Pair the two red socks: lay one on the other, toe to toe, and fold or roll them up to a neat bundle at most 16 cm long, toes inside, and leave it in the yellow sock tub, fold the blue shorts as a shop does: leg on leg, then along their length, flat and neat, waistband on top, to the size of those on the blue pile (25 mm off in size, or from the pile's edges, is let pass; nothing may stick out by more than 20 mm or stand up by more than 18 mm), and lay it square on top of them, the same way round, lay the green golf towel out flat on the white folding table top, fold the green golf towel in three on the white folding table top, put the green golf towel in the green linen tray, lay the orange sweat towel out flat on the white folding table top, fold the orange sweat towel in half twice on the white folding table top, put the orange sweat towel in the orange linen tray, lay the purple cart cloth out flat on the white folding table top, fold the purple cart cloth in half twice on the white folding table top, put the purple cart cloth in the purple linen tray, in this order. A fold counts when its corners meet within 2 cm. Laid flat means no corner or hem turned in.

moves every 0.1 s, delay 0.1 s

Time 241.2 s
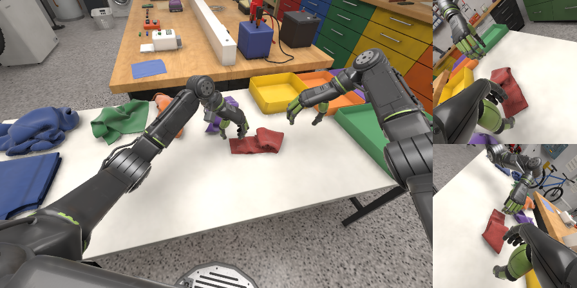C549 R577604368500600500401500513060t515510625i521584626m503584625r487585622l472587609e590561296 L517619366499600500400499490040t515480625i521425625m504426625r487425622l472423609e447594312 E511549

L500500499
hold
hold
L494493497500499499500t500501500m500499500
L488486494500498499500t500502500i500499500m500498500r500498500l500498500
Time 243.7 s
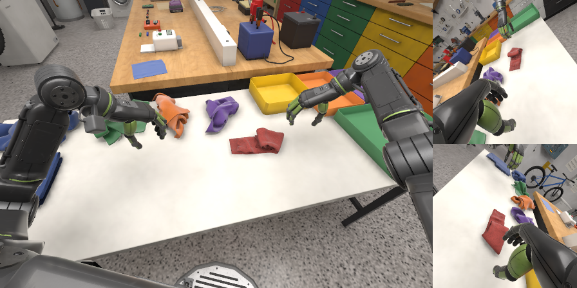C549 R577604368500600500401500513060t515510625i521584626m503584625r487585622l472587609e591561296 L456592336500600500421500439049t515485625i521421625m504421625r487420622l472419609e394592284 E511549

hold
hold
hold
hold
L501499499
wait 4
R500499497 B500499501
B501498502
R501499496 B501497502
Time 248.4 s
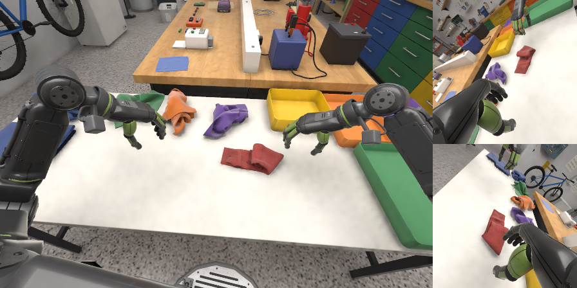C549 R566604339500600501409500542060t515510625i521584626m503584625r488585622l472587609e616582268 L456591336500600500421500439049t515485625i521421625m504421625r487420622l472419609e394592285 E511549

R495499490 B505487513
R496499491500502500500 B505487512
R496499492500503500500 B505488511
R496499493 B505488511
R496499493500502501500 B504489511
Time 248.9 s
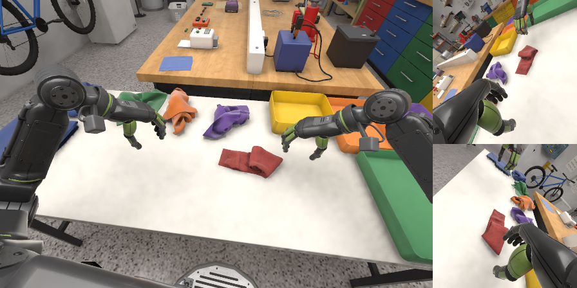C549 R564604335500600501411500546060t515510625i521584626m503584625r488585622l472587609e617583265 L456592336500600500421500439049t515485625i521421625m504421625r487420622l472419609e394592285 E511549

R496499493 B504490510
R497499493500502500500 B504491509
R496499494 B503491508
R497499495500501500500 B503492508
R498499495500502500500 B503492507
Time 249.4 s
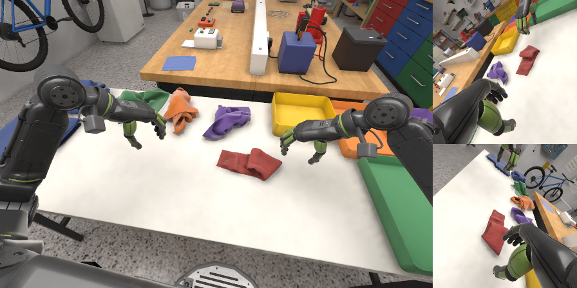C549 R562604332500600501413500549060t515510625i521584626m503584625r488585622l472587609e618584262 L456592336500600500421500439049t515485625i521421625m504421625r487420622l472419609e394592285 E511549

R498499496 B503493506
R498499496 B502494505
R498499496500501500500 B502495505
R498499496 B502496504
R498499497 B501497503
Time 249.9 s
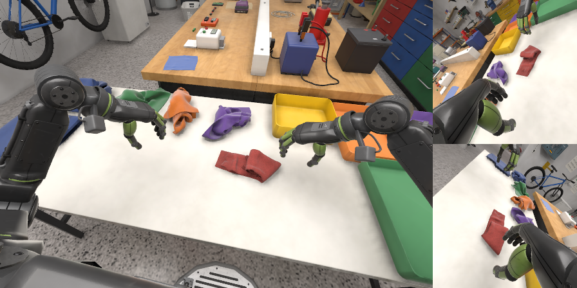C549 R560604330500600500414500551060t515510625i521584626m503584625r488585622l472587609e619584261 L456592336500600500421500439049t515485625i521421625m504421625r487420622l472419609e394592285 E511549

hold
B500499501
hold
hold
hold
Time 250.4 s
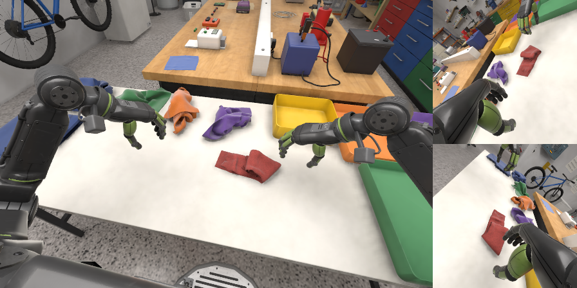C549 R560604329500600500414500551060t515510625i521584626m503584625r488585622l472587609e619584261 L456592336500600500421500439049t515485625i521421625m504421625r487420622l472419609e394592285 E511549

R497502501502500503500t501503500i500499500m501499500r500499500l501499500
R494505503504500507500t501508500i500497500m501498500r500496500l501496500
R492509504506500510500t500502500i500499500m500499500
R491512506507500512500t500506500i500496500m500497500r500495500l500495500
R490516506508500513500t500502500i500495500m500495500
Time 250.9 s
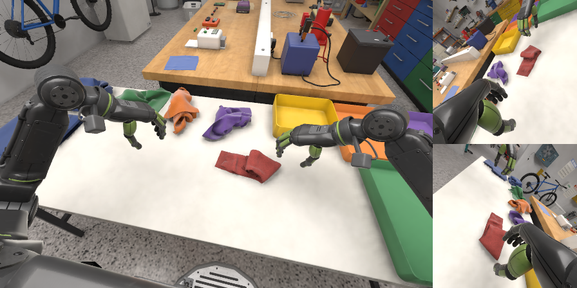C549 R557606331491599506415489551053t515514625i521582626m504583625r488582622l473583609e619588258 L456592336500600500421500439049t515485625i521421625m504421625r487420622l472419609e394592285 E511549

R490518506508500512500t500504500r500496500l500496500
R491519505507500511500i500496500m500495500
R492520505506500510500t500504500m500499500r500497500
R493521504505500509500t500501500i500498500m500498500
R494521503505500508500t500504500i500497500r500499500
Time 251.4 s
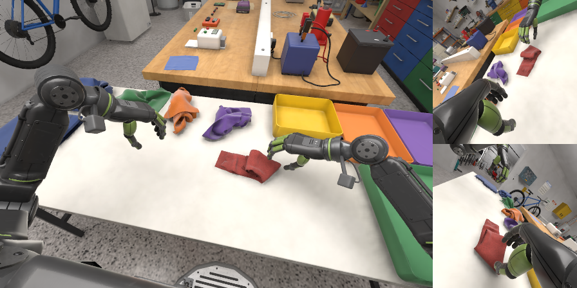C549 R551616335470594518420465548044t515518625i521577626m504577625r488577622l473579609e615598251 L456592336500600500421500439049t515485625i521421625m504421625r487420622l472419609e394592285 E511549

R495520502504500506500t500499500i500499500
R496518501503500504500m500499500
R498512501502500503500
R499508500
hold
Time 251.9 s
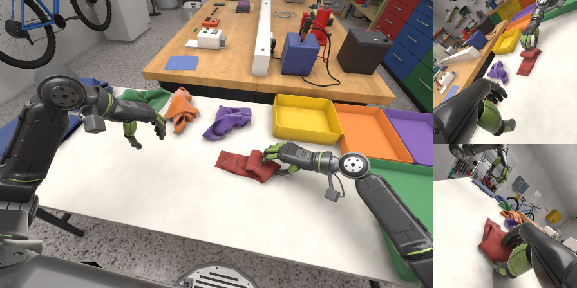C549 R548626337460588524424453545042t515519625i521575626m504576625r488576622l473578609e610605247 L456592336500600500421500439049t515485625i521421625m504421625r487420622l472419609e394592285 E511549

hold
hold
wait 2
R501500500
Rt500499500
hold
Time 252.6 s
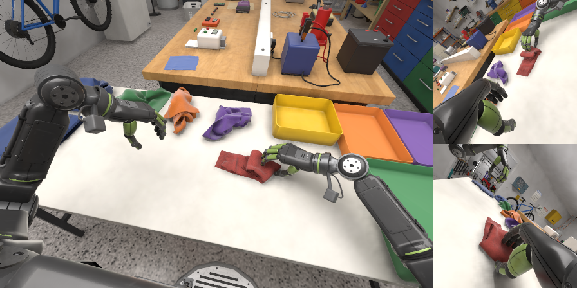C549 R548627337460588524424453545041t516519624i521575626m504575625r488576622l473578609e609605247 L456592336500600500421500439049t515485625i521421625m504421625r487420622l472419609e394592285 E511549

hold
R499500500t499503500i500498500m500499500r500494500l500493500
R498500501t500508499i500495499m500498500
R497501501t500514497i500492498m500496499
R497500501t501514497i500492498m500496499r500497500l500497500
R497500501t500510498i500494499m500496499r500497500l500497500
R498500501t500506499i500496500m500496500r500496500l500497500
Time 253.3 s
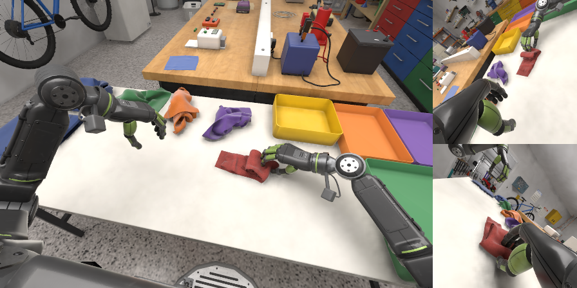C549 R547628338460588524424453545024t516531622i521568624m504572624r488570622l473571609e609606248 L456592337500600500421500439049t515485625i521421625m504421625r487420622l472419609e394592285 E511549

R498500501t500504499i500496500l500497500
R498500501m500497500r500497500l500497500
R498500501t500503500i500496500m500497500r500497500l500496500
R497500501t500503500m500497500r500497500
R497500500t500503500i500497500m500497500r500497500l500497500
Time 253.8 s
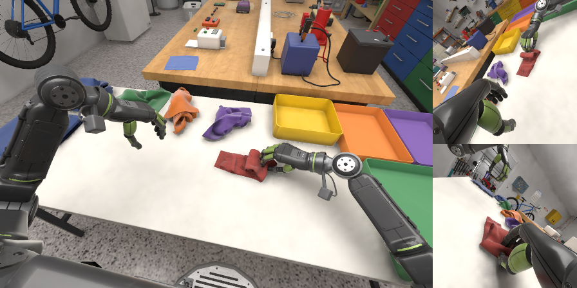C549 R546629339460588524424453545012t516537621i521562624m504567624r488565622l473567609e608606249 L456592336500600500421500439049t515485625i521421625m504421625r487420622l472419609e394592285 E511549

R498500500t500504499i500497499m500497499r500497500l500497500
R499500500t500504499i500496499m500497499r500497500l500497500
Rm500497500r500497500
hold
Rt500504499l500499500
Ri500497500m500498500r500499500l500498500
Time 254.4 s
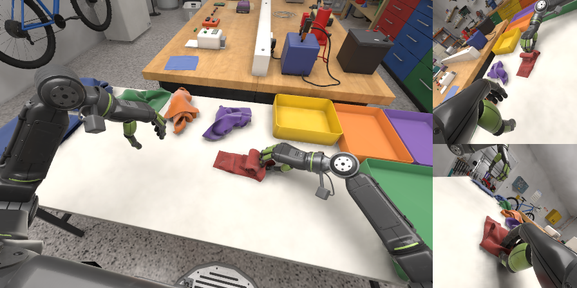C549 R545629340460588524424453545005t516541621i521559624m504562624r488559622l472561609e607607249 L456592336500600500421500439049t515485625i521421625m504421625r487420622l472419609e394592285 E511549

Rr500499500
Rt500504499i500496499r500498500
Rt500505499i499495499m500498500r500498500l500499500
Rl500499500
Rr500498500
Rt501506498i500494498m500498499r500498500l500498500
Rt501507498m500497499
hold
hold
Ri500494498r500499500l500499500
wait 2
R499496500500500499500
R498492500499500498500
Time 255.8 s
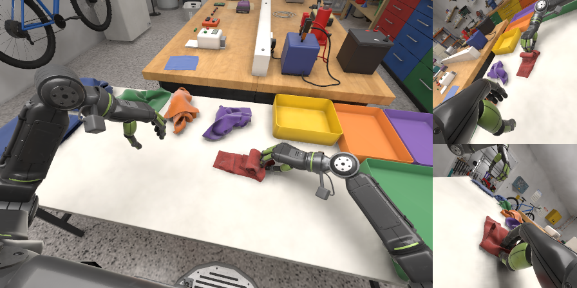C549 R545629340460588524424453545002t516541622i521558625m504559624r488555622l472557609e607607249 L456592336500600500421500439049t515485625i521421625m504421625r487420622l472419609e394592285 E511549

R497487501498500496500
R495484502497499494500r500499500
R492482502496498492500
R490481503494497490500i499493498
R488481503493497489500
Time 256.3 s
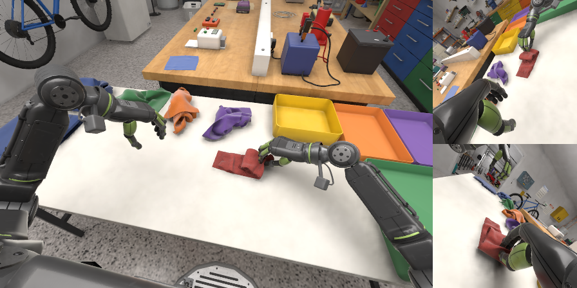C549 R543623341468593519419463546002t516541622i521558625m504559624r488554622l472557609e608602256 L456592336500600500421500439049t515485625i521421625m504421625r487420622l472419609e394592285 E511549

R487482503494497488500t500507497
R486485503494497488500t500508497m500498499l500499500
R485488504494497488500
R483489504494497488500
R481490504494497488500m500498500
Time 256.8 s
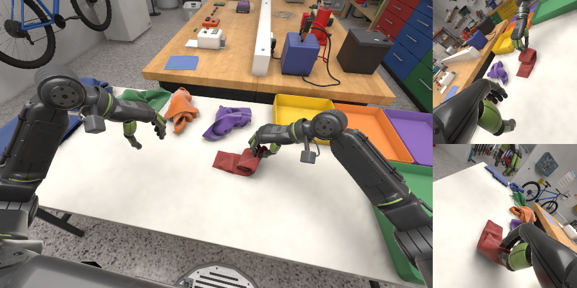C549 R536615342489599506411487544002t516541622i521557625m504558624r488554622l472556609e604594272 L456592336500600500421500439049t515485625i521421625m504421625r487420622l472419609e394592285 E511549

R480492504495496488500
R480493505495496488500
R480495505495496489500
R481498505496496489500
R481501505497496490500
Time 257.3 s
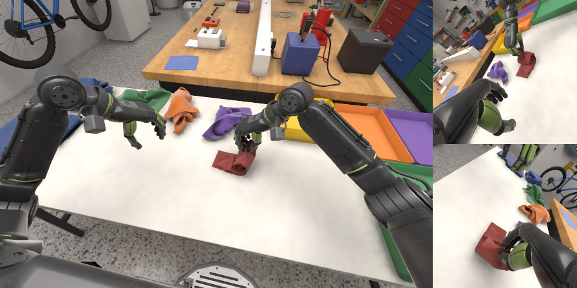C549 R526611345511599495408512538002t516541622i521557625m504558624r488554622l472556609e591584288 L456592336500600500421500439049t515485625i521421625m504421625r487420622l472419609e394591285 E511549

R480502504497496490500
R481504504497496490500r500499500
R481505504497497491500
R482506504497497491500
R484508503498497491500
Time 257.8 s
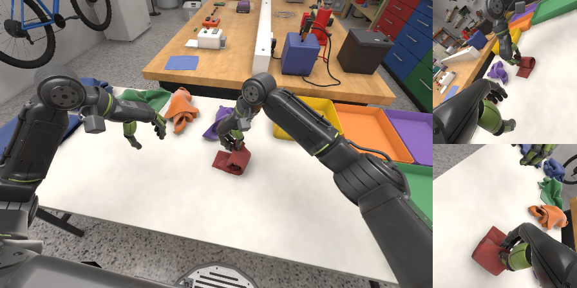C549 R516614348531595490410532530002t516541622i521557625m504557624r488553622l472556609e576578297 L456592336500600500421500439049t515485625i521421625m504421625r487420622l472419609e394591284 E511549

R484509503498497491500e473486509
R485510502498498491500e473483508
R488510502498499493500e474486506
R490510502498499494500e477490504
R494508501499499496500e483493503
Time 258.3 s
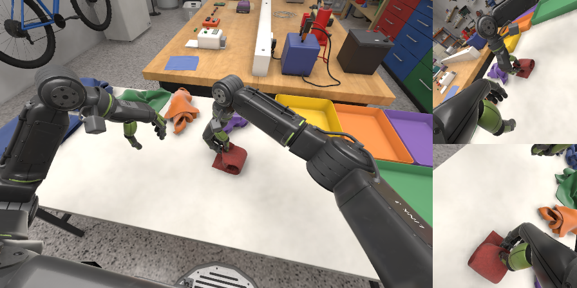C549 R508620350547587487416548524002t516541622i521557625m504557624r488553622l472556609e561571301 L456592336500600500421500439049t515485625i521421625m504421625r487420622l472419609e395592284 E511549

R496504500500499497500e489495501
R499501500
hold
hold
hold
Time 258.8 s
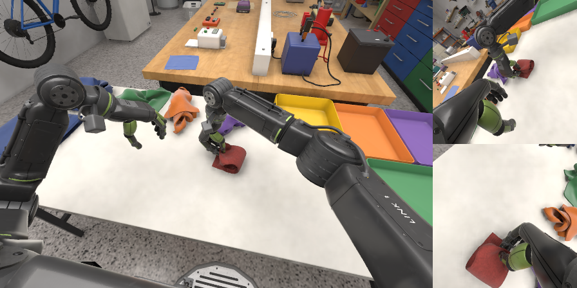C549 R507621350551585487418553522002t516541622i521557625m504557624r488553622l472556609e556568302 L456591336500600500421500439049t515485625i521421625m504421625r487420622l472419609e395591285 E511549

R499500499
R499502499e495496501
R498503498499500499500e493494501
R497503499e491495501
R497504499500500499500e491497501
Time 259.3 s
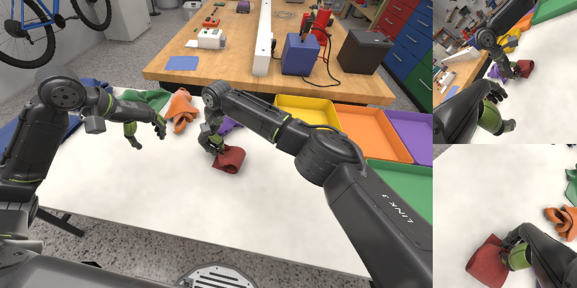C549 R505624350552584486419554522002t516541622i521557625m504557624r488553622l472556609e554567302 L456592336500600500421500439049t515485625i521421625m504421625r487420622l472419609e395592284 E511549

R498502499500500498500e492496500
R500502499e494496501
R500501499e496497500
Re497498500
hold
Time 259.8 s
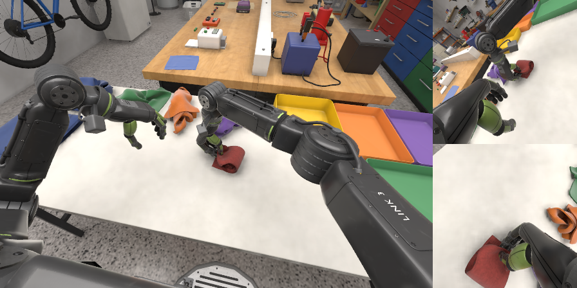C549 R505625351554583486420556522002t516541622i521557625m504557624r488553622l472556609e552565303 L456592336500600500421500439049t515485625i521421625m504421625r487420622l472419609e395592285 E511549

hold
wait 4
R502499498
hold
hold
hold
